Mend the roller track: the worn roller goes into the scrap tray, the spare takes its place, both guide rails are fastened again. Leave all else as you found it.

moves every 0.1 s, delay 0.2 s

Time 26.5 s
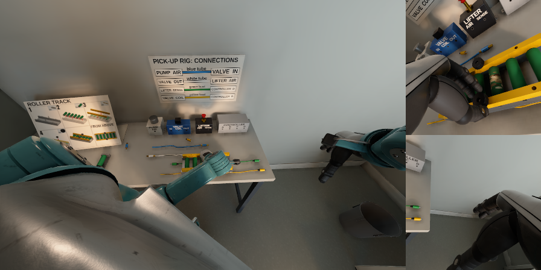C547 R584581299500600500557500582096t515488623i521606624m504606625e614563229 L506649336500600500525500403026t515475625i524434626m506434625e448614278 E535547

L500500499499557500500t500502500
L501499499499557499500m501499500e447467540
L501500499499557499500t500499500
L500500500499556499500
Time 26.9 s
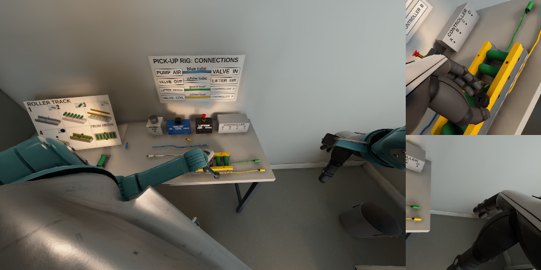C547 R584581299500600500557500582096t515488623i521606624m504606625e614563229 L506649335499600500445499417034t515478625i524429626m506429625e424604291 E535547

L499499500499552499500
L499499501499548499500
L499499502499547500500
L500499503499546500500
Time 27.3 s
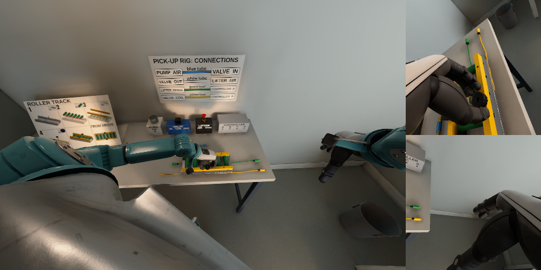C547 R584581299500600500557500582096t515488623i521606624m504606625e614563229 L506649335499600501402499480034t515478625i524429626m507429625e415587310 E535547

L501499502499548499500
L501499500498552499500
L501499500498555500500
L501501500499556500500
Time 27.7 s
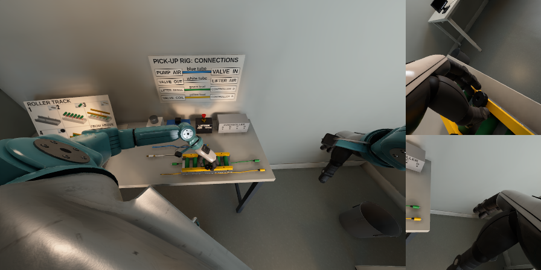C547 R584581299500600500557500582096t515488623i521606624m504606625e615563229 L506649335499600501413499550034t515478625i524429626m507429625e425583320 E535547

L501501500499549500500
L501500500499529500500
hold
hold
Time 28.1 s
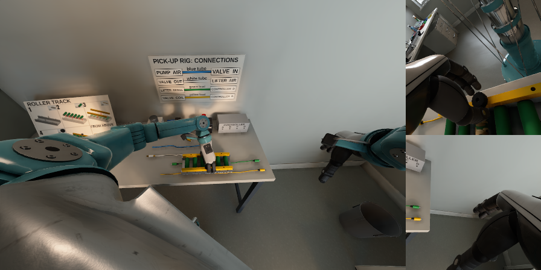C547 R584581299500600500557500582096t515488623i521606624m504606625e614563229 L506649335501600500462501592034t515478625i524429626m507429625e441584325 E535547

hold
L501501500501499501500t500495500i500506500m500504500
L501502500t500494500i500507500m500505500
L500502500500498500500t500494500i500507500m500505500
